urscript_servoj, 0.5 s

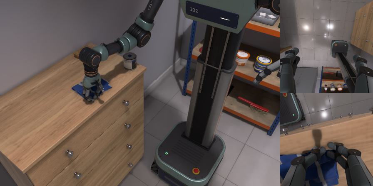R joints 16 16 86 12 -99 8, 514 -352 17, 6 -6 -100, 98 -17 7, 3, tips 0 -10 144, 12 11 146, -12 8 146. L joints -7 141 118 -45 61 -70, 410 363 377, 0 0 -100, 0 -100 0, 126, tips 0 75 145, 12 -74 147, -12 -74 147. Torso joints 901. Camera 1059 356 854, -58 -45 -68, -60 80 -1
servoj([0.2845, 0.2754, 1.4951, 0.2148, -1.7206, 0.1428]) # right
rq_move(250) # right
set_thumb([0.000, -0.010, 0.144]) # right
set_index([0.012, 0.011, 0.146]) # right
set_middle([-0.012, 0.008, 0.146]) # right
servoj([-0.1284, 2.4651, 2.0631, -0.7855, 1.0724, -1.2272]) # left
rq_move(0) # left
set_thumb([0.000, 0.075, 0.145]) # left
set_index([0.012, -0.074, 0.147]) # left
set_middle([-0.012, -0.074, 0.147]) # left
set_torso([0.901])

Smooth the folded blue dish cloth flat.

servoj([0.2952, 0.2716, 1.4741, 0.2106, -1.7093, 0.1386]) # right
rq_move(246) # right
set_thumb([0.000, -0.011, 0.145]) # right
set_index([0.012, 0.012, 0.146]) # right
set_middle([-0.012, 0.009, 0.146]) # right
servoj([-0.1323, 2.4718, 2.0600, -0.7788, 1.0695, -1.2313]) # left
